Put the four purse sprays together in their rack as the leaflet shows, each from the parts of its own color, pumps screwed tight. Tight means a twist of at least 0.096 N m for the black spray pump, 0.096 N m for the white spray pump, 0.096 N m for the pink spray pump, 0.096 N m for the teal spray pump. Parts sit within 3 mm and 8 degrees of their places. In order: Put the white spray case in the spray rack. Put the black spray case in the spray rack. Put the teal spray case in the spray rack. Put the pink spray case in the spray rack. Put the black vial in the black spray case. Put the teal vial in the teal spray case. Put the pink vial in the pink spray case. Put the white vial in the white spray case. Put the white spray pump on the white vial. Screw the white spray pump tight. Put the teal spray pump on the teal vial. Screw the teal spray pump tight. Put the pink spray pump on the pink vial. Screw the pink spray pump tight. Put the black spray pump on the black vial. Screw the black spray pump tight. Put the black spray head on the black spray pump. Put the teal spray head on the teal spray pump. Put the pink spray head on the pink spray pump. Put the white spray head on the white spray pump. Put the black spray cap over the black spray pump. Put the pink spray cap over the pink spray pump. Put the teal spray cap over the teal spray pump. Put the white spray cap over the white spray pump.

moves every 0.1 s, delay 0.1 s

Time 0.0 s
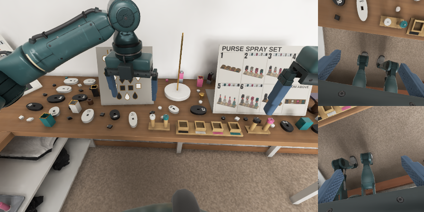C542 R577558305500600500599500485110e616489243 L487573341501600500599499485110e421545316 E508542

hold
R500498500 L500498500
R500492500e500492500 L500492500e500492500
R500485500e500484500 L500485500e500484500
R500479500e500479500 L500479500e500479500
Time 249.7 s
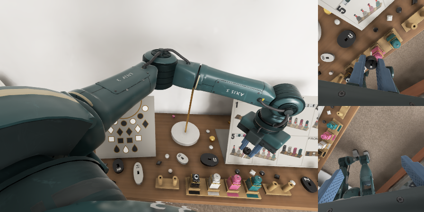C542 R607558252500600500574500432110e606489177 L577612317500600500554500416021e509550338 E542542

B474532531
B476530529
B480526525
B484522520
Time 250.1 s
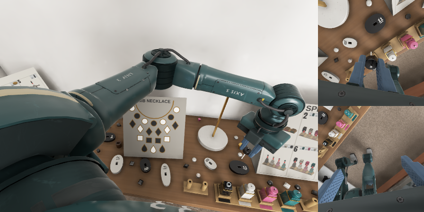C542 R607558252500600500574500432110e606489177 L577612317500600500554500416021e508550338 E542542

B487517515
B491511510
B496505505
hold
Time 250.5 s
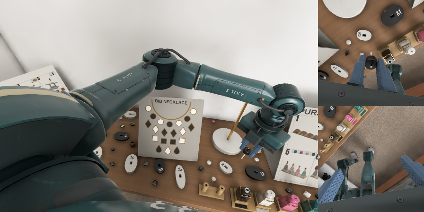C542 R607557252500600500574500432110e605488178 L577612317500600500554500416021e506550338 E542542

L502501500500500501500
hold
hold
L501503487500495500500
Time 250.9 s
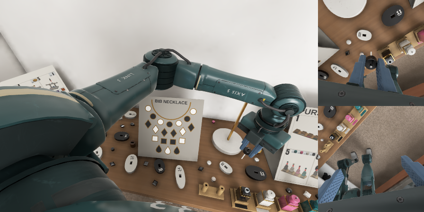C542 R607558252500600500574500432110e604489178 L577612317500600500554501416021e505550338 E542542

L502507474500490500500
L503509467500488500500
L503509465500487499500
L502509467500488499500
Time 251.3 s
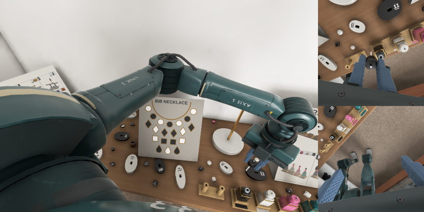C542 R607558252500600500574500432110e604489178 L578615306499600500566501424021e509551336 E542542

L502508472500490500500
L502504484500494500500
hold
hold
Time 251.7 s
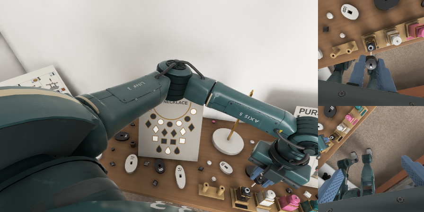C542 R607558252500600500574500432110e604489178 L578617297500600501574501433021e513554332 E542542

hold
L499509500
L498517500
L499516501
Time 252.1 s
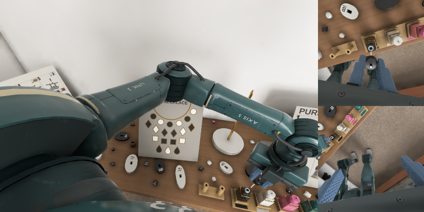C542 R607558252500600500574500432110e604489178 L578620297500600500574500433021e513555332 E542542

L500510501
L500508500
L500507500
L500506500
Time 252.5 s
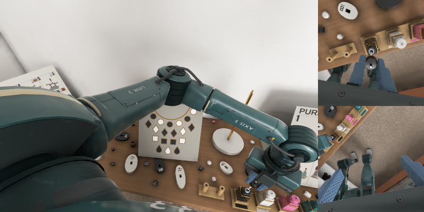C542 R607558252500600500574500432110e604489178 L578625297500600500574500433021e513558331 E542542

L500505500
hold
L500501500
hold
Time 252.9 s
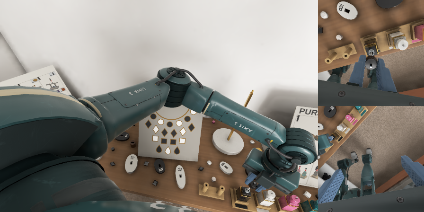C542 R607558252500600500574500432110e604489178 L578627297500600500574500433021e513558331 E542542

hold
hold
hold
L501500499
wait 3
L500509500
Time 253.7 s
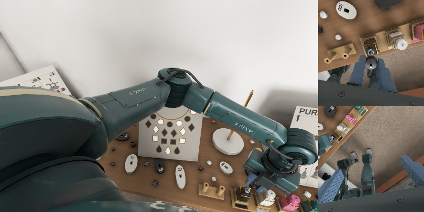C542 R607558252500600500574500432110e604489178 L578627297500600500574500433021e513558331 E542542

L500518500
L500521500
L500519500
L500514500
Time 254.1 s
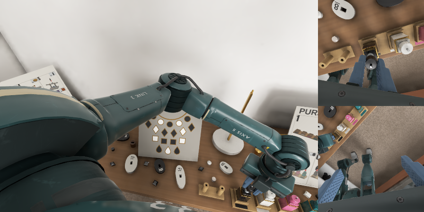C542 R607558252500600500574500432110e604489178 L578634297500600500574501433021e513561330 E542542

L500507501
L499504500
hold
hold
L500502500499515500500
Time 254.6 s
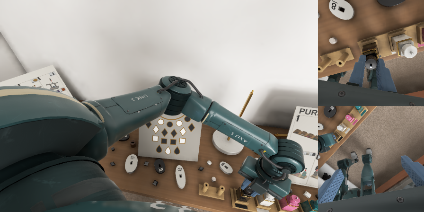C542 R607558252500600500574500432110e604489178 L578636297500600501574500433021e513563329 E542542

L500502500499531500500
L500502500500537500500
L500502500500535500500
L500502500500522500500
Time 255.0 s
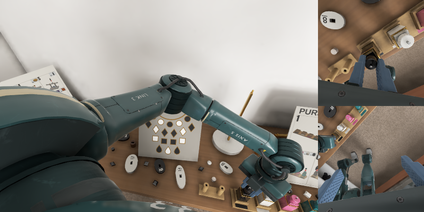C542 R607558252500600500574500432110e604489178 L578637297500600500546500411021e514562329 E542542

L499502500500509500500
hold
hold
L500502500500500501514
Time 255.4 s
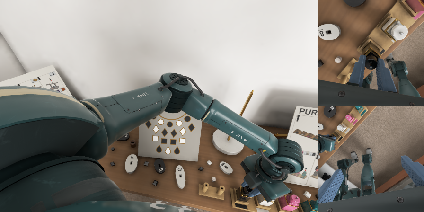C542 R607558252500600500574500432110e604489178 L578636297501600500527500404021e514561330 E542542

L500502500500500501511
hold
hold
L500499499500496500500
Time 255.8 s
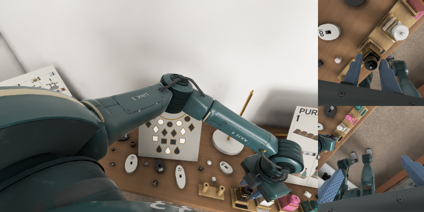C542 R607558252500600500574500432110e604489178 L578637297500600500527500404032e514562329 E542542

L500499500500478500500
L500499500500458499500
L500500500500448499500
L500500500500447500500
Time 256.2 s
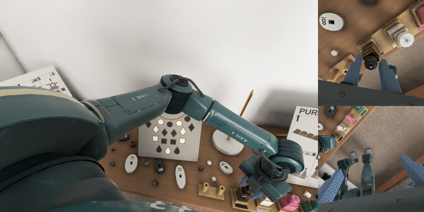C542 R607558252500600500574500432110e604489178 L578637297500600500557500418032e513562329 E542542

L500500500500447500500
L501500500500447499500
L500500500500447500500
L500500500500447500500
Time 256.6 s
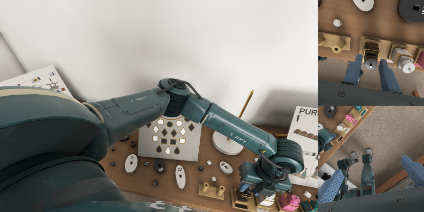C542 R607558252500600500574500432110e604489178 L578637297500600500600500494032e512566329 E542542

L500500500501447500500
L500500501501447500500
L500500500500447499500
L500500500500447499500
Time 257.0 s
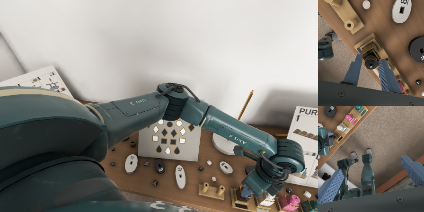C542 R607558252500600500574500432110e604489178 L578637297500600500580500560032e512568328 E542542

L500500500500447500500
L500500499500447500500e497512496
L500500499501447500500
L500501500501447500500
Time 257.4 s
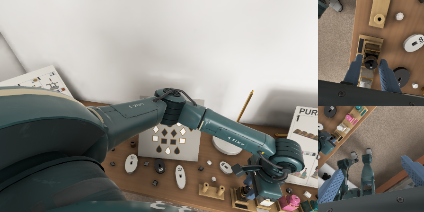C542 R607558252500600500574500432110e604489178 L578637297500600500503500600032e510574327 E542542

L501500500500447500500
L500500500500447500500
L500500500501447500500
L500500499501447500500
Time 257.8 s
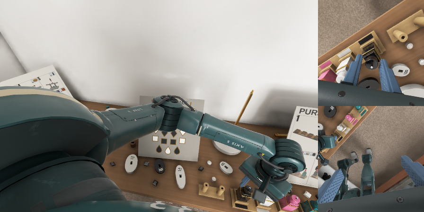C542 R607558252500600500574500432110e604489178 L578637297500600500430500572032e509578325 E542542

L500500500500447499500
L500500500500447499500
L500500500500447500500
L500500499500449500500
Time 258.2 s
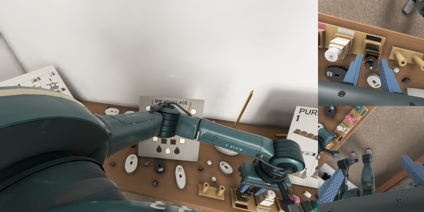C542 R607558252500600500574500432110e604489178 L578637297500600500400500510032e508582323 E542542

L500500500501465500500
L500500500500483500500
L500500500500493500500
hold
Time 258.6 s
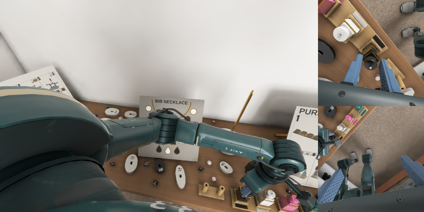C542 R607558252500600500574500432110e604489178 L578637297500600500410500457032e507585321 E542542

hold
L501500500500501500468
hold
L500500500
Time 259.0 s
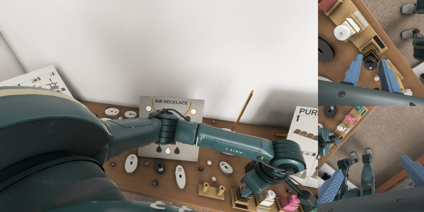C542 R607558252500600500574500432110e604489178 L578637297500600500410500456031e507585321 E542542

hold
L500500500500503500500
L500500500500521500500
L500501500500541500500
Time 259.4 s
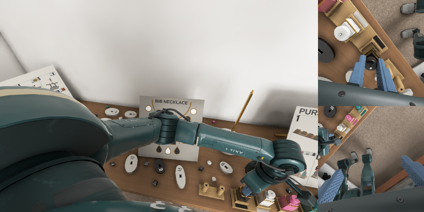C542 R607558252500600500574500432110e604489178 L578637297500600500409500458021e507585321 E542542

L500501500500550500500
L500501500499551500500
L500501500499551501500
L500501500500551500500
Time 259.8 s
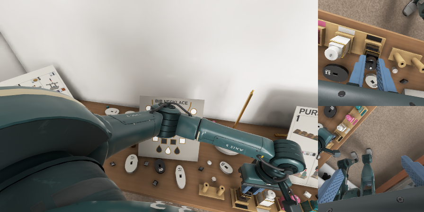C542 R607558252500600500574500432110e604489178 L578637297500600500406500534021e509579325 E542542

L500501500500551500500
L501501500500551500500e502493503
L501501500499551500500
L501501500499551500500
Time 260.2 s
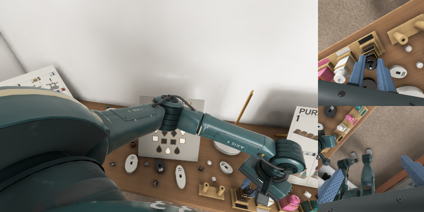C542 R607558252500600500574500432110e604489178 L578637297499600500456499590021e510575326 E542542

L501501500499551500500
L501501500500551499500
L500501500500551499500
L500501500499551500500
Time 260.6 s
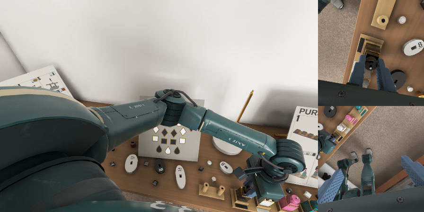C542 R607558252500600500574500432110e604489178 L578637297500600501532500595021e511571328 E542542

L500501500499552500500
L500501499500551500500
L500501499500551500500
L500501499500552501500
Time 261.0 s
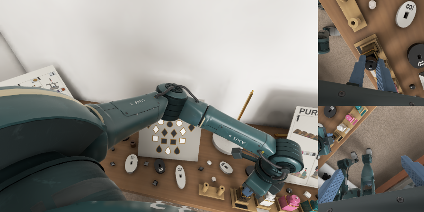C542 R607558252500600500574500432110e604489178 L578637297500600500584500554021e512568329 E542542

L500501500499551501500
L500501500499551501500
L500501499499551500500
L500501499500551500500
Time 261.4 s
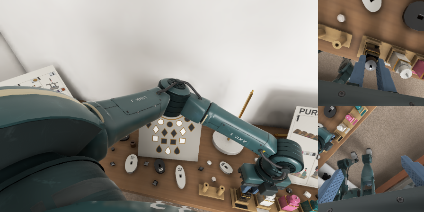C542 R607558252500600500574500432110e604489178 L578637297500600500598500480021e513565329 E542542

L500501499500550500500
L500501500499551501500
L500501500499551501500
L500501499500551500500
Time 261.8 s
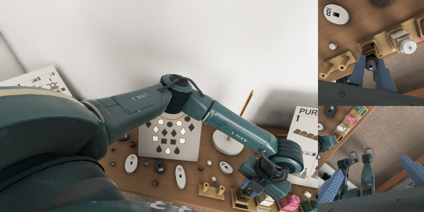C542 R607558252500600500574500432110e604489178 L578637297500600500556500417021e514562329 E542542

L500501499500551500500
L500501500500548500500
L500501500499530500500
L500501500500511500500
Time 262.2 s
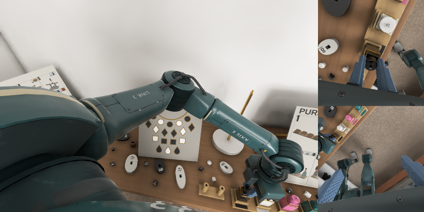C542 R607558252500600500574500432110e604489178 L578637297500600500485500401021e515560329 E542542

hold
hold
L500501500499499500515
L500501500499499500511
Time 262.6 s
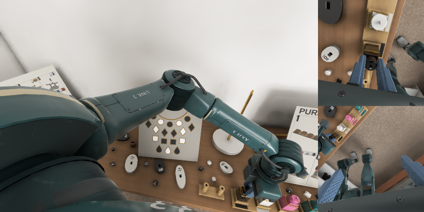C542 R607558252500600500574500432110e604489178 L578637297500600500475500403021e515559329 E542542

hold
hold
L500500500500496500500
L500500500501478500500
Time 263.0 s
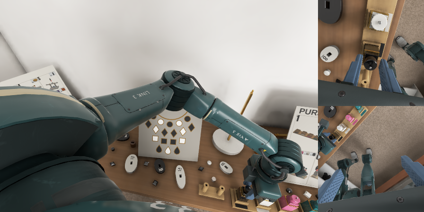C542 R607558252500600500574500432110e604489178 L578637297500600500475500403032e515560329 E542542

L500499500501458500500
L500499500500449500500
L500500500500447500500e496509500
L500500500500447500500
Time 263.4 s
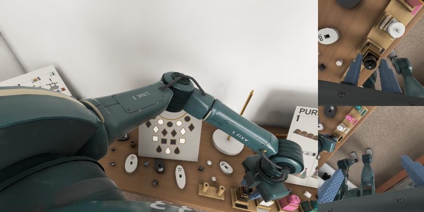C542 R607558252500600500574500432110e604489178 L578637297500600500537500407032e514562329 E542542

L500500500500447500500
L500500501501448499500
L500501500501447499500
L500500500500447500500
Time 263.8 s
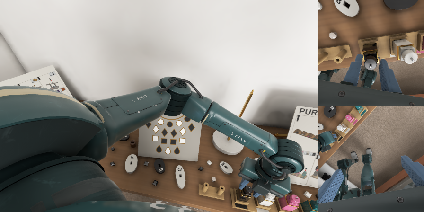C542 R607558252500600500574500432110e604489178 L578637297500600500588500453032e513564329 E542542

L500500500500447500500
L500500500500447500500
L500500500500447500500
L500500500501447499500
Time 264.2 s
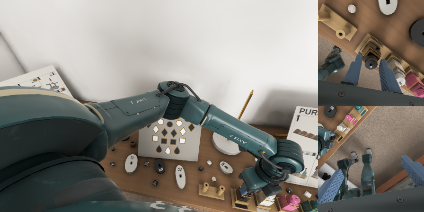C542 R607558252500600500574500432110e604489178 L578637297500600500595500531032e512567329 E542542

L500501499501447499500
L500500500500446500500
L500500500500447500500
L500500500500447500500
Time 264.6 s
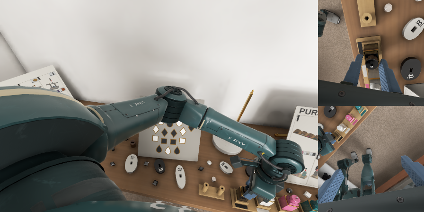C542 R607558252500600500574500432110e604489178 L578637297500600500544500590032e511570328 E542542

L500500500500447500500
L500500500501447500500
L500500500501447500500
L500500499501447499500
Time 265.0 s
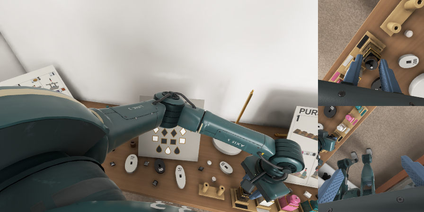C542 R607558252500600500574500432110e604489178 L578637297500600500456500590032e510575326 E542542

L500500500500447499500e496514494
L500500500500447500500
L500500500500450500500
L500500500500466500500
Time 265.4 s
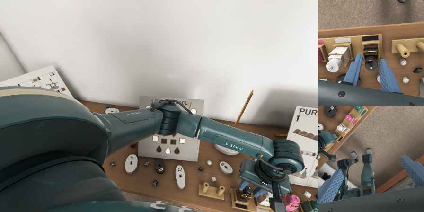C542 R607558252500600500574500432110e604489178 L578637297500600500405500532032e508581324 E542542

L500500500500482500500
hold
hold
L500500499500500500500
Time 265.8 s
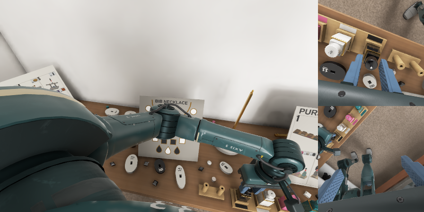C542 R607558252500600500574500432110e604489178 L578637297500600500400500507032e508582323 E542542

L500500499500500500468
hold
hold
hold
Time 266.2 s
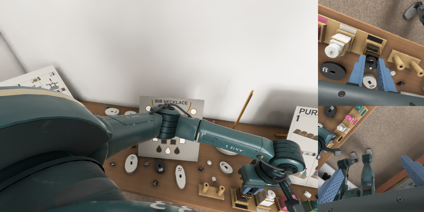C542 R607558252500600500574500432110e604489178 L578637297500600500400500507021e508582323 E542542

L500501500500512500500
L500501500500534500500
L500501501500550500500
L500501501500553500500
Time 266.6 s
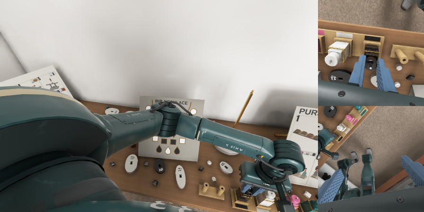C542 R607558252500600500574500432110e604489178 L578637297500600500408500539021e508580324 E542542

L500501501500554500500
L501501500500554500500
L501501500500555500500
L501501500500555500500
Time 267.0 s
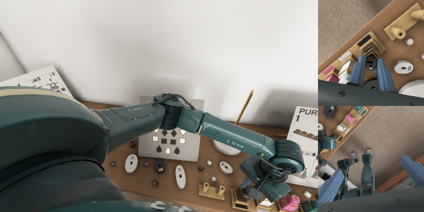C542 R607558252500600500574500432110e604489178 L578637297500600500466500594021e510575326 E542542

L501501500499555500500
L501501500499554500500
L501501500500555500500
L500501500500554500500
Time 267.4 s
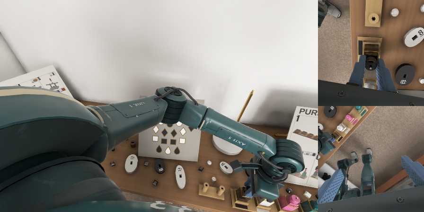C542 R607558252500600500574500432110e604489178 L578637297499600500555500584021e512569328 E542542

L500502499499554500500
L500502499499554500500
L500501499499555500500
L500501499499554500500
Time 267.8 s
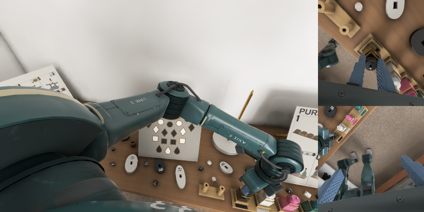C542 R607558252500600500574500432110e604489178 L578637297500600500599500516021e512566329 E542542

L500501499499554500500
L500501499500554500500
L500501499500555500500
L500501499500555501500
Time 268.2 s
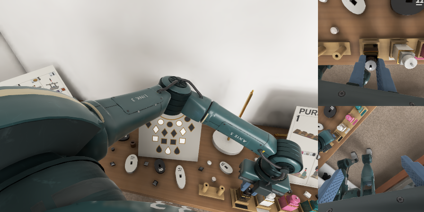C542 R607558252500600500574500432110e604489178 L578637297500600500585500448021e513563329 E542542

L500501499499555501500
L500501499499555501500
L500501499499554500500
L500501499500554500500
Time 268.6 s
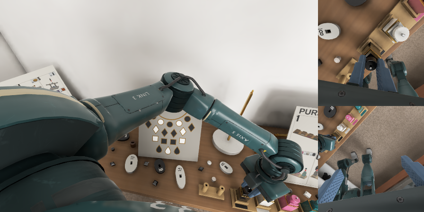C542 R607558252500600500574500432110e604489178 L578637297500600500520500402021e514561329 E542542

L499501500500543500500
L499501500500521500500
hold
hold
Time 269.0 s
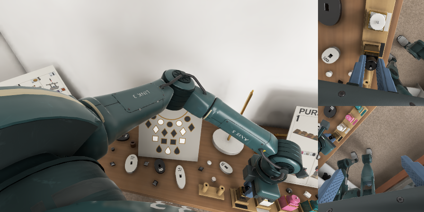C542 R607558252500600500574500432110e604489178 L578637297501600500471501404021e515559329 E542542

L500501500500499501514
L500501500500499501511
L500501500
hold
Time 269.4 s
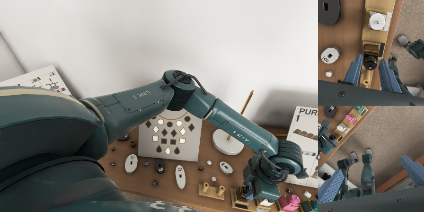C542 R607558252500600500574500432110e604489178 L578638297500600500471500404032e515559329 E542542

L500500500500496500500
L500500500500478500500
L500499500500458499500
L500499500500448499500e496508501
